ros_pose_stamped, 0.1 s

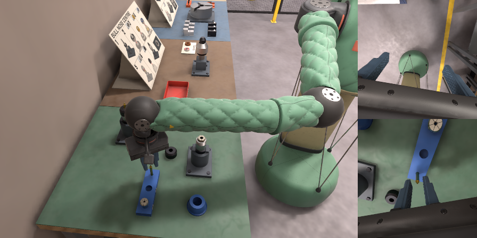R 869 -659 72, 0 0 -100, 70 -72 0, 23. L 636 77 278, 0 0 -100, 0 -100 0, 110. Camera 1250 -420 677, -68 -26 -69, -35 94 -1
right_pose: {position: {x: 0.8688, y: -0.6589, z: 0.0724}, orientation: {x: -0.927, y: -0.375, z: 0.001, w: 0.000}}
right_gripper: {position: 0.0230}
left_pose: {position: {x: 0.6359, y: 0.0767, z: 0.2784}, orientation: {x: -1.000, y: 0.000, z: 0.001, w: 0.001}}
left_gripper: {position: 0.1100}

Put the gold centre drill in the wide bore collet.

right_pose: {position: {x: 0.8691, y: -0.6592, z: 0.0596}, orientation: {x: -0.927, y: -0.375, z: 0.001, w: 0.000}}
left_pose: {position: {x: 0.6361, y: 0.0766, z: 0.2784}, orientation: {x: -1.000, y: 0.000, z: 0.000, w: 0.001}}
